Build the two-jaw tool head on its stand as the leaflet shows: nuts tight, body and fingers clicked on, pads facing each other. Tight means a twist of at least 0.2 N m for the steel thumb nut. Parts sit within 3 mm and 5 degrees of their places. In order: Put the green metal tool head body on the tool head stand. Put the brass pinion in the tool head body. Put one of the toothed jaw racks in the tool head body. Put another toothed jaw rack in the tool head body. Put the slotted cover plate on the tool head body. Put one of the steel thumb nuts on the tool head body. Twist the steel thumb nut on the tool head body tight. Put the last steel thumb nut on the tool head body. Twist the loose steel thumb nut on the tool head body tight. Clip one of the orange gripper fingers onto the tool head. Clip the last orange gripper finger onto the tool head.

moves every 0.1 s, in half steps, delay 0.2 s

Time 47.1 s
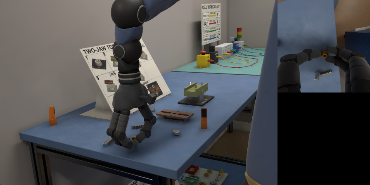C514 R490592451500600500427500432012t500480658i515515660m485515660e562466520

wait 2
R502482501
R504464506
R504444513
R505434521e534454504
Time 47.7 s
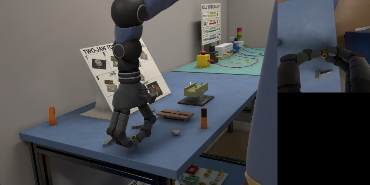C514 R490591451501600500427500432012t500480658i515515660m485515660e562465520

R510432528500498500500
R518434539500496500500
R530454556500496500500
R541478570501496498500e570462520
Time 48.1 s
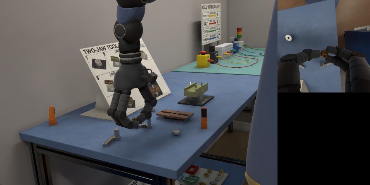C514 R492578456500600500427500431012t500480658i515515660m485515660e570456522

R545490579501496498500e574448513
R546490577500496500500e577462517
R548490578500494500500
R547492580
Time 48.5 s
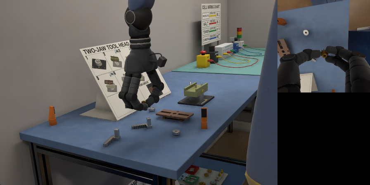C514 R498572469500600500429500429012t500480658i515515660m485515660e585447526

R547492580501496498500
R548494578501494498500e572502521
R548492578503494499500e574498518
R548492578502496501500e573500515
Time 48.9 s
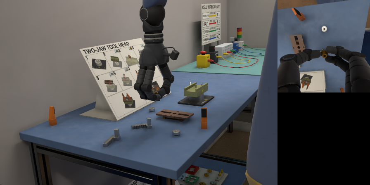C514 R510570489500600500432500427012t500480658i515515660m485515660e602445532

R548492578501496498500e571504516
R547492580501496498500e568504512
R547492580501494498500e567502510
R548492578e568500508
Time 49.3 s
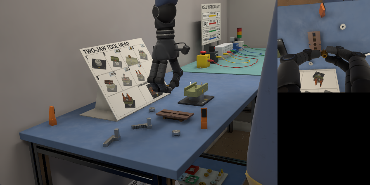C514 R521569507500600500435500424012t500480658i515515660m485515660e618445535

R548492578503496499500e562504507
R547492580503494499500e560506506
R548492583e556506504
R549492581500496500500e553506502
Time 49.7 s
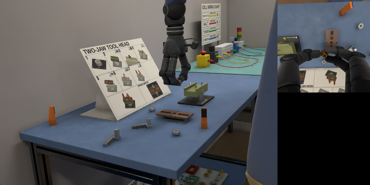C514 R531568524500600500438500422012t500480658i515515660m485515660e633445537

R549492579503494499500e551506501
R549494576503494499500e545508500
R547500576e542510501
R545506575501496498500e534514504
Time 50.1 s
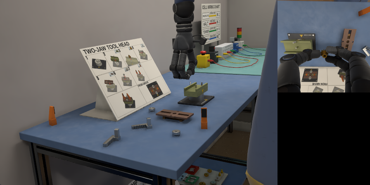C514 R542567543500600500441500419012t500480658i515515660m485515660e645446537

R539518565503496499500e527528509
R533530555503496499500e524540515
R525532540e514534512
R516522526
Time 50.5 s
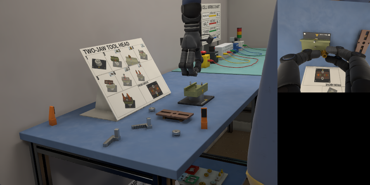C514 R550568558500600499444500417012t500480658i515515660m485515660e653449538

R508510511
hold
hold
hold
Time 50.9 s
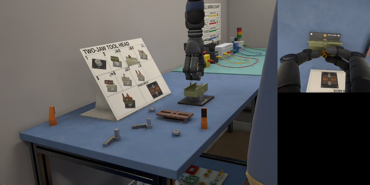C514 R555575566500600500445500417012t500480658i515515660m485515660e655454539

R499498497
hold
hold
hold
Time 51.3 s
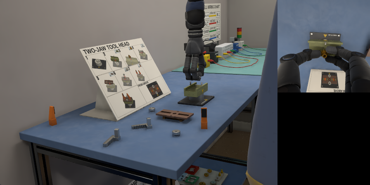C514 R555575566500600500445501417012t500480658i515515660m485515660e655454539

R497498496
R497502496
R497506496
R499508497
R499508497
R497508496
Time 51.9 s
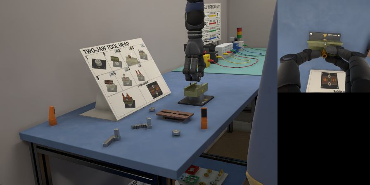C514 R555576566501600500445501417012t500480658i515515660m485515660e655454540

R497506496
R499504497
hold
hold
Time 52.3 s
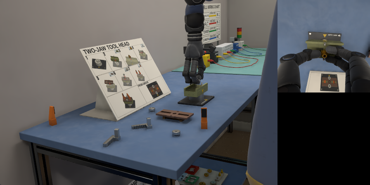C514 R555578566500600500445501417012t500480658i515515660m485515660e654456540

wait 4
R499498497
hold
R499500497
R500500496
R500502496
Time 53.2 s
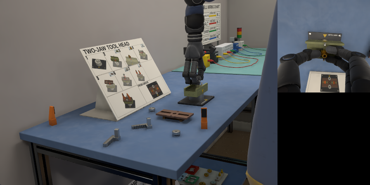C514 R555579566500600500445501417012t500480658i515515660m485515660e654456540

hold
R501500498
R499500497
R499502497
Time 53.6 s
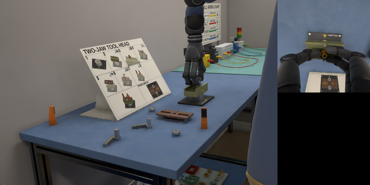C514 R555580566500600500445501417012t500480658i515515660m485515660e654456541

hold
R499500497
R499500497
R499502497
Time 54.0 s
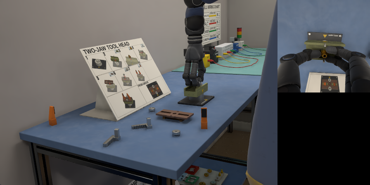C514 R555581566500600500445501417012t500480658i515515660m485515660e654457541

hold
hold
R499496497
hold
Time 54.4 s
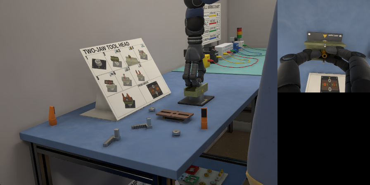C514 R555581566500600500445501417012t500480658i515515660m485515659e654457541

hold
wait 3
Rt500501500i500499500m500499500
Rt500499500i500501500m500501500
Rt500498500i500502500m500502500
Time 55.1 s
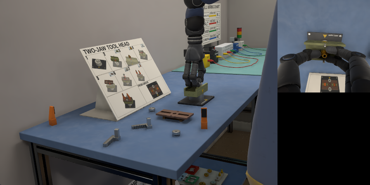C514 R555581566500600500445501417012t500480658i515515660m485515660e654457541

R499498497t500497500i500503500m500503500
Rt500496500i500504500m500504500
Rt500495500i500508500m500509500
Rm500510501
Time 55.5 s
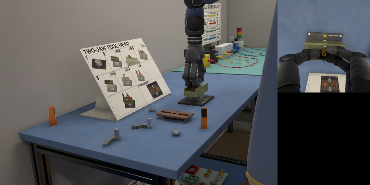C514 R555581566500600500445501417016t500478659i515517660m485516659e654457541

Rt500498500m500509501
Rm500507501
hold
hold
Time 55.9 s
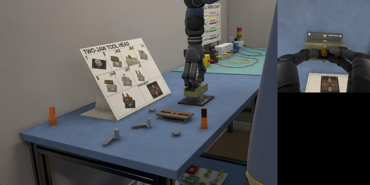C514 R555581566500600500445501417028t500474658i515524660m485524659e654457541

Rm500502501
Rm500501501
Rm500500501
hold
R499492497m500499501
R499484497500500500500m500499501
R499472497m500498500
R499462497m500498500
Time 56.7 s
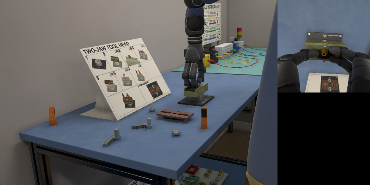C514 R555581566500600500445500417030t500474659i515524660m485527660e654457541

R499456497
R499452497
R499458497
R499468497
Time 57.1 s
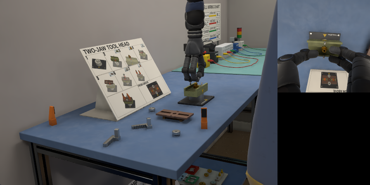C514 R555574566500600500445500417029t500474659i515524660m485525661e655454540

R498480499
hold
hold
hold
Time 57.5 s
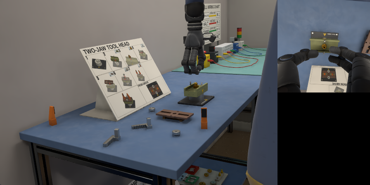C514 R555567566500600500445500417029t500474659i515524660m485525661e656451538

Rt500497504i500503504m500503503
Rt500486512i500519514m500518513
Rt500462520i500543520m500542519
Rt500444515i500555515m500555515
Rt500449506i500548505m500548505
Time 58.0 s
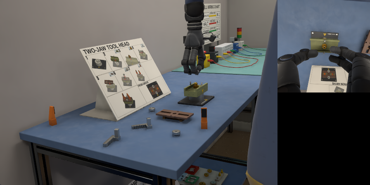C514 R555567566500600500445500417037t500470663i515529665m485529665e656451538

hold
Rt500487497i500512497m500512497
Ri500504499m500504499
Rt500500499i500501499m500500499
